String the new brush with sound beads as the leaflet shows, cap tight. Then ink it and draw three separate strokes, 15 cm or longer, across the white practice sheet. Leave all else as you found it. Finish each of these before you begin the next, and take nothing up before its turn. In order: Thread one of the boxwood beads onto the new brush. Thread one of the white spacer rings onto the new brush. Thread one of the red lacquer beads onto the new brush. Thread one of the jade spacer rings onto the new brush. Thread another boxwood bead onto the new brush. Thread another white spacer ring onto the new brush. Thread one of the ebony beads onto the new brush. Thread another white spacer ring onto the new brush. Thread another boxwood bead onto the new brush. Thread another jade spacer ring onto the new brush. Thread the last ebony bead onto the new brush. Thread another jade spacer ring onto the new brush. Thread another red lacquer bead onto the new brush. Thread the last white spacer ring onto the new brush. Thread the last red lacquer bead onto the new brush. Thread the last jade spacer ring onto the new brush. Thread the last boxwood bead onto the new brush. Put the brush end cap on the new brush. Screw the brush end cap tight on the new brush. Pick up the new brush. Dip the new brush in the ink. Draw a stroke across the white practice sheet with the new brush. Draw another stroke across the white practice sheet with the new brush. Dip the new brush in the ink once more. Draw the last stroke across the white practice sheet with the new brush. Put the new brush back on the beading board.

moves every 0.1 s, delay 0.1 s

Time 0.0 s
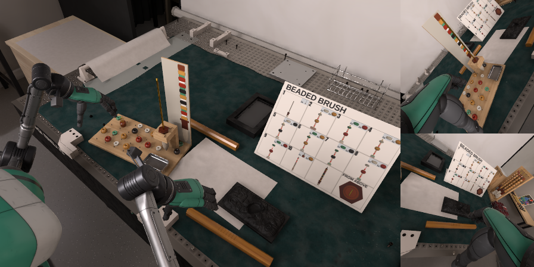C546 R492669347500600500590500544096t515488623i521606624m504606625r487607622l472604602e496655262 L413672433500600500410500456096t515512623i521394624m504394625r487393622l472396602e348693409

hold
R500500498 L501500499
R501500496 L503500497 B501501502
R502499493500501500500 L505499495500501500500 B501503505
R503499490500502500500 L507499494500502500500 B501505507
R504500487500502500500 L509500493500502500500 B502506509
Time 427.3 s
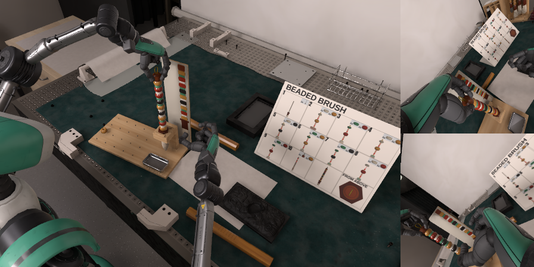C546 R494658408434500575575500566028t516517607i516577608m506544574r490540566l478539560e490673274 L467634439500600500412500452015t516468624i524440625m504436625r490457556l478458551e369621434

Lt500462480i496519491m501522489
Rt501500501i500501502
Rt502496508i500507510m499500511 Lt507472485i499511496m496516493
Rt502486515i502518516m498512533 Lt507479489i499507498
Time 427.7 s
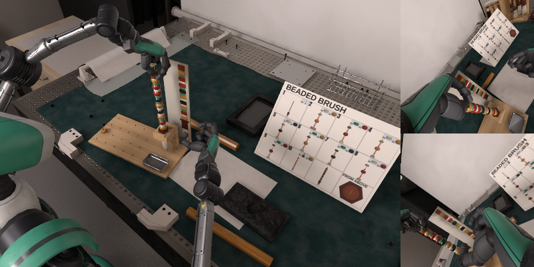C546 R494658407434500575575500566029t516517608i516578610m506544575r490540566l478539560e490673274 L467634439500600500412500453000t513449617i521453619m508443622r490457555l478458551e369621434

Rt498477515i505522513m499543547 Lt507480488
Rt499477507i507518505m501557536
Rt499486501m502542516 L499500500t506477486i498509496m496519491
Rt499493499i503504499m501525501
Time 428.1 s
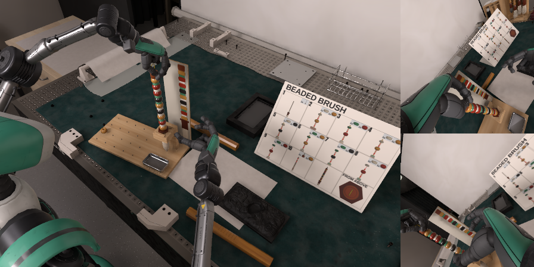C546 R494658407434500575575500566090t516492624i522603625m506591626r490540566l478539560e490673274 L467634439500600500412500453000t513448617i521453620m508442623r490457555l478458551e369621434

Ri501502500 Li500510496
Li501511495m495519490
Lm495520489
Lt509476485
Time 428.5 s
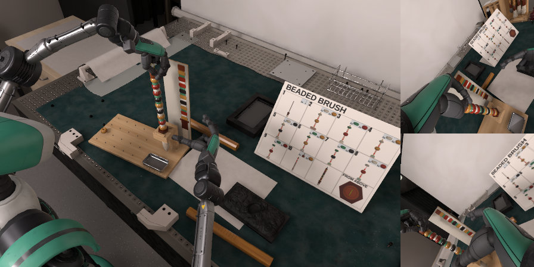C546 R494658407434500575575500566096t515488623i524606624m506606625r490540566l478539560e490673274 L467634439500600500412500453000t512448618i520455621m510442625r490457555l478458551e369621434

Lt502509507i502492505m497501501r500503511l501503509
Lt503506504i501491504m498505498r500503510l501503508
L500500499t504491496i499500500m498512494r500501506l500501504
L502501498t506479486i498509494m499519489r500499499l500499498
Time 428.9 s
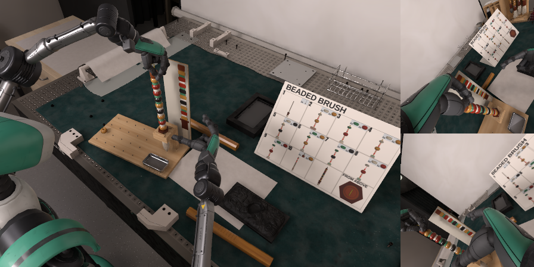C546 R494658407434500575575500566096t515488623i524606624m506606625r490540566l478539560e490673274 L467633439500600501412501453000t513448620i522453623m506441626r490460563l479461558e369621434

L503501498t506482489i498508496m499517491r500500497
L503499497t506484491r500500497l501499498
L502496495t504492496i498505498m503508496r500500497l500500498
L502497493r500499497l500500498
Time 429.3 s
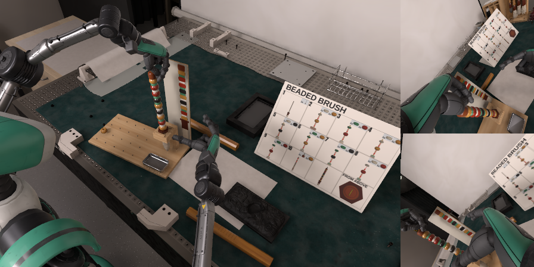C546 R494658408434500575575500566096t515488623i524606624m506606625r490540566l478539560e490673274 L469633437500600500412500453000t515441616i522453622m505450622r490459559l479460555e370621433

L504498493l500500498
L505499494r500499498l500499498
L504499495t503493496l500499498
L503498495r499499499
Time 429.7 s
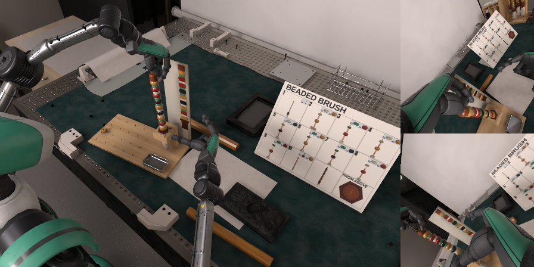C546 R494658408434500575575500566096t515488623i524606624m506606625r490540566l478539560e490673274 L470633435500600500412500452000t515441617i522453622m505450623r490458557l479459552e372620431

L502496495500499500500r499499499l500499499
L501497496500498500500m501507496
L500498498
Lr500499500
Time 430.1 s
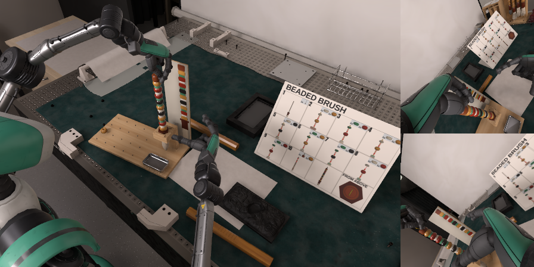C546 R494658407434500575575500566096t515488623i524606624m506606625r490540566l478539560e490673274 L471632433500600500413500451000t516442617i522453622m505450623r490457556l479458551e373620430

hold
Li498506498
Rt505503501i500502499
Rt532522502i501507497m500507499r500499507l501500501
Rt556552490i502523487m500524494r499508533l500499513
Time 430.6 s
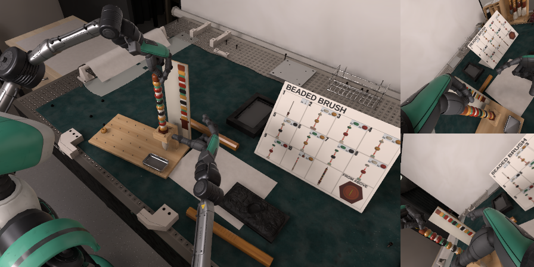C546 R494658407434500575575500566096t526493625i524609623m506608625r490539568l479539560e490673274 L471632433500600500413500451000t516442617i523453623m506450623r490457556l479458551e373620430

Rt552578470i502529480m499538484r495549553l493521540
Rt516587454i502526479m498535480r494593531l482564537
Rt485567461m498517488r494590498l481578512
Rt478537477i501507492m499508493l485556488
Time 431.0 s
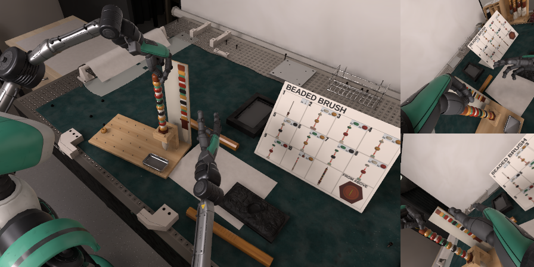C546 R494658408434500575575500566039t571590582i527640600m504649606r484624614l463596603e490673274 L471632433500600500413500451000t516442617i523453623m506450622r490457556l479458551e373620430

Rt488511493i500500499m500502498r499516488l496518490
Rt496502500i499484511m500492506r500499500l498504496
Rt503497503i497459515m500467515r502480511l501493504
Rt504495504i497450506m501447510r503457511l506475508
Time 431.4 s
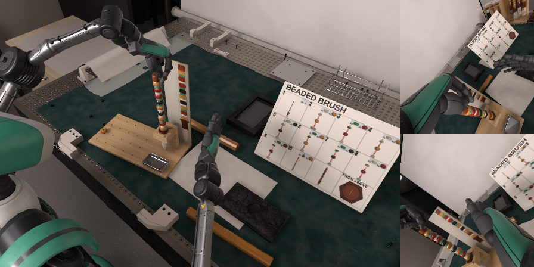C546 R494658408434500575575500566013t560602576i525622611m504637614r483632607l459614593e490673274 L471632433500600500413500451000t516442617i523453623m506450622r490457556l479458551e373620430

Rt502496504i498459495m501451500r503451500l509461503
Rt501497502i499481494m500471495r502462492l507464494
Rt503497501i500492496m500489497
Rm500494497l501493496
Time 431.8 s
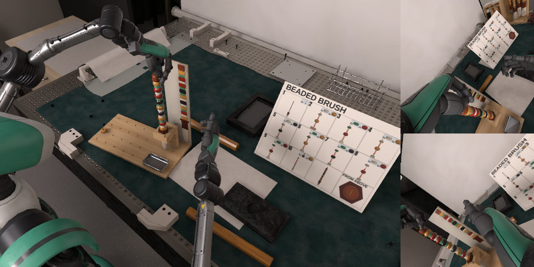C546 R494658408434500575575500566000t562597579i523582606m505588614r487580606l467571592e490673274 L471632433500600500413500451000t516442617i523453623m506450622r490457556l479458551e373620430

Rm500496497l501498499
Rt503497502i500500502
Rt512478515i499506512m500502503r500501502
Rt506447533i498515518m500508507r500508508l501505506
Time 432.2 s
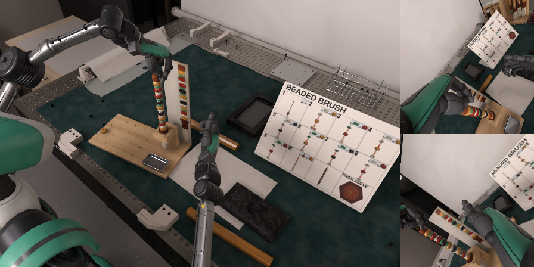C546 R494658408434500575575500566000t572583589i523585614m505586614r487579607l468569592e490673274 L471632433500600500413500451000t516442617i523453623m506450622r490457556l479458551e373620430

Rt477420541i498520515m499514511r501518513l502517513
Rt446421529m499518510r501520512l503530511
Rt450448512r501516507l503526504
Rt471470498i500503499l502513498
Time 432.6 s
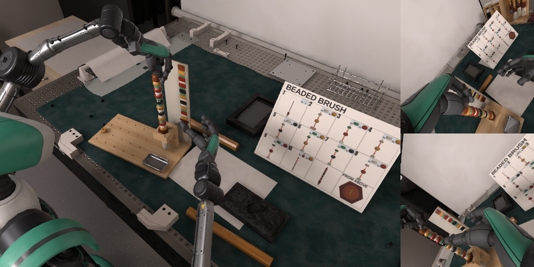C546 R494658408434500575575500566092t524497626i521603625m504606625r488603622l471602604e490673274 L471632433500600500413500451000t516442617i523453623m506450622r490457556l479458551e373620430

Ri500503499r500505500l501505498
Rt493493498
hold
Rr500501500
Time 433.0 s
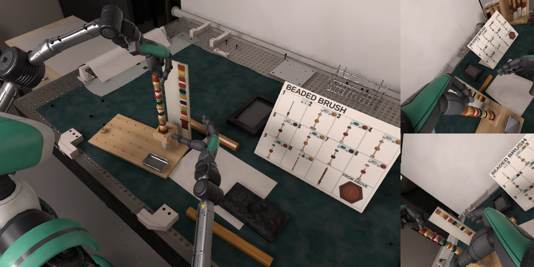C546 R494658408434500575575500566096t516487623i521606624m504606625r488606621l472603603e490673274 L471632433500600500413500451000t516442617i523453623m506450622r490457556l479458551e373620430

hold
hold
R497499503t500503501i500492501m500497500r500497500l500497502 L500499499t502493496
R494498507t500508501i500487501m500492500r500491500l500493504 Lt501504501i499498500m500499499r500501502l500501501
R489499512t500511501i500485501m500488500r500488500l500490505 L500498499t499526507i501482503m500483503r500501503l500501502
